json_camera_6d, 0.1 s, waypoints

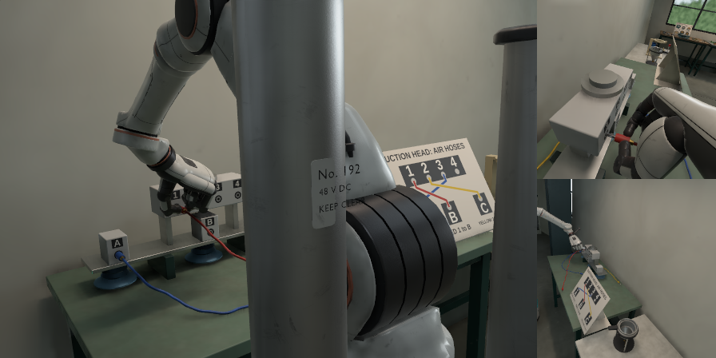R -206 85 1158, -19 82 54, 84 -15 53, 1, tips 26 50 154, 26 79 157, 9 64 89, -14 62 79, -32 60 72. Base. Camera 490, -4 -98 -21
{"arm": {"position": [-0.206, 0.085, 1.158], "rotation": [-0.516, -0.546, 0.660, 0.836, -0.154, 0.527], "gripper": 0.001, "thumb": [0.026, 0.050, 0.154], "index": [0.026, 0.079, 0.157], "middle": [0.009, 0.064, 0.089], "ring": [-0.014, 0.062, 0.079], "little": [-0.032, 0.060, 0.072]}, "base": [0.000, 0.000, 0.000]}

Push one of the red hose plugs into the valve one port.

{"arm": {"position": [-0.211, 0.082, 1.164], "rotation": [-0.517, -0.547, 0.658, 0.835, -0.154, 0.528], "gripper": 0.000, "thumb": [0.028, 0.068, 0.145], "index": [0.029, 0.063, 0.147], "middle": [0.009, 0.064, 0.089], "ring": [-0.015, 0.062, 0.079], "little": [-0.031, 0.061, 0.070]}, "base": [0.000, 0.000, 0.000]}
